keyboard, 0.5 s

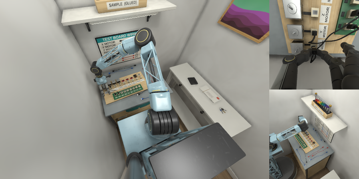R -335 829 556, -1 100 -8, 40 -7 -91, 3, tips 0 -15 175, 30 95 176, 0 12 178, -30 95 176. Base. Camera 901, 0 84 54, 100 0 0

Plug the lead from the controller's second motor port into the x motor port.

> a2 f3 x3
